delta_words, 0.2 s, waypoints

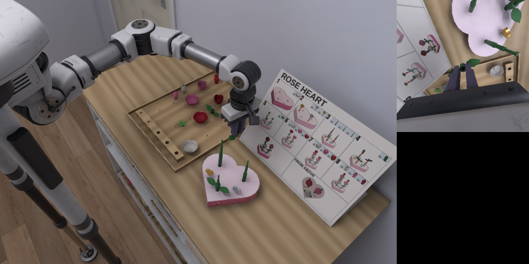R 124 716 616, 0 100 0, -85 0 -53, 14. Base. Camera 858, 0 76 65, 100 0 0

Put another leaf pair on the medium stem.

R right 19 up 41 near 75 cw 16 close 14 B499500500
